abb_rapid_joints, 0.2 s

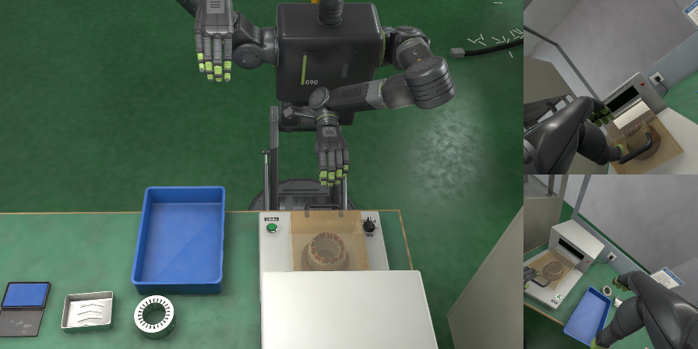R joints 4 138 44 92 127 -87 32, 341 -273 499, 0 0 -100, 100 0 0, 96, tips 15 -12 123, 21 106 124, 4 106 125, -13 107 122, -28 104 102. L joints 116 -2 -117 131 -147 111 -45, 404 -32 161, 68 0 -73, -73 0 -68, 48, tips 15 -16 125, 21 -79 126, 4 -78 126, -12 -80 122, -28 -79 109. Torso joints 305. Camera 1212 -212 1178, -63 1 -78, 1 100 1
T_ROB_R: MoveAbsJ [3.8,137.9,43.9,91.6,127.3,-87.2,32.2], vmax, fine, tool0;
T_ROB_R: g_MoveTo 96.0;
T_ROB_R: Set_thumb [14.9,-11.9,123.1];
T_ROB_R: Set_index [21.1,105.6,124.2];
T_ROB_R: Set_middle [3.9,106.2,125.3];
T_ROB_R: Set_ring [-12.6,106.7,121.6];
T_ROB_R: Set_little [-28.2,104.3,102.2];
T_ROB_L: MoveAbsJ [115.8,-1.6,-117.3,130.5,-147.2,111.1,-44.6], vmax, fine, tool0;
T_ROB_L: g_MoveTo 48.0;
T_ROB_L: Set_thumb [15.1,-15.7,124.7];
T_ROB_L: Set_index [20.9,-79.0,125.7];
T_ROB_L: Set_middle [4.1,-78.5,125.5];
T_ROB_L: Set_ring [-12.3,-79.6,121.5];
T_ROB_L: Set_little [-27.8,-79.3,108.8];
Set_torso [305.4];

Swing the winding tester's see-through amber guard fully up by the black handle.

T_ROB_R: MoveAbsJ [3.8,138.0,44.0,91.6,127.4,-87.2,32.3], vmax, fine, tool0;
T_ROB_L: MoveAbsJ [114.9,-10.9,-124.9,128.5,-147.2,115.1,-34.4], vmax, fine, tool0;
T_ROB_L: g_MoveTo 42.1;
T_ROB_L: Set_thumb [15.2,-18.7,124.7];
T_ROB_L: Set_index [20.9,-74.0,125.7];
T_ROB_L: Set_middle [4.1,-73.5,125.5];
T_ROB_L: Set_ring [-12.3,-74.6,121.5];
T_ROB_L: Set_little [-27.8,-75.1,108.8];
